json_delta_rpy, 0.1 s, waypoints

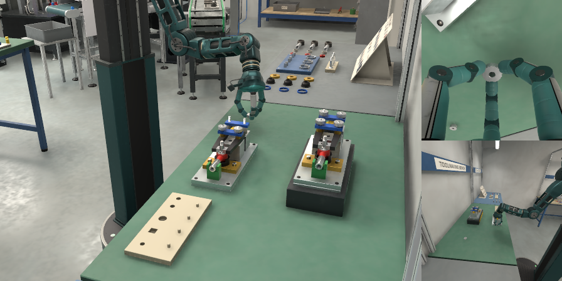R 514 78 92, 1 0 -100, -77 64 -1, 21, tips 0 -18 151, 17 10 151, -16 9 151. Base. Camera 1481 -1060 699, -65 63 -43, 70 71 -2

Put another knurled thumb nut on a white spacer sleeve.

{"arm": {"position": {"x": 17.3, "y": -27.9, "z": 63.6}, "rotation": {"roll": 0.0, "pitch": 0.0, "yaw": 7.9}, "grip": 0.04, "thumb": {"thumb_x": 0.0, "thumb_y": 19.0, "thumb_z": -10.0}, "index": {"index_x": -24.0, "index_y": -14.0, "index_z": -16.0}, "middle": {"middle_x": 23.9, "middle_y": -14.0, "middle_z": -16.0}}, "base": {"forward": -0.3, "left": 0.0, "turn_left": 0.0}}
